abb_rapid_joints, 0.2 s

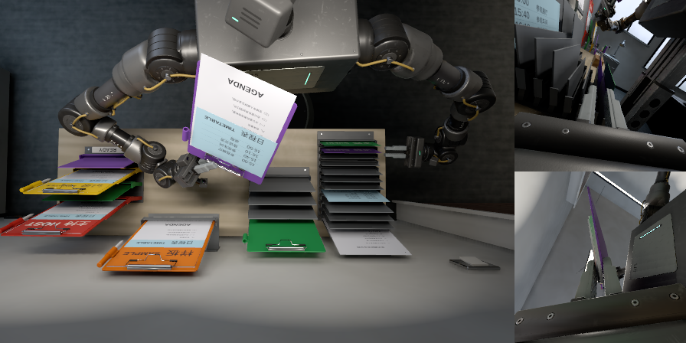R joints 20 61 -61 124 22 59 20, 326 -183 1191, -9 78 62, -73 38 -57, 12. L joints 28 62 -93 58 18 96 -121, 302 425 872, -7 -100 0, -96 7 27, 14. Torso joints 830. Base. Camera 390 -56 2106, -4 -1 -100, 6 100 -1
T_ROB_R: MoveAbsJ [19.9,61.0,-61.1,124.0,21.8,58.7,20.3], vmax, fine, tool0;
T_ROB_R: g_MoveTo 11.8;
T_ROB_L: MoveAbsJ [28.1,62.2,-93.3,58.1,18.1,96.4,-121.4], vmax, fine, tool0;
T_ROB_L: g_MoveTo 14.0;
Set_torso [830.1];
Set_base [0.0,0.0,0.0];

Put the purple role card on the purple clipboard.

T_ROB_R: MoveAbsJ [19.7,60.8,-61.0,124.1,22.2,58.6,20.6], vmax, fine, tool0;
T_ROB_R: g_MoveTo 0.3;
T_ROB_L: MoveAbsJ [27.9,61.8,-93.3,57.6,18.4,96.1,-121.6], vmax, fine, tool0;
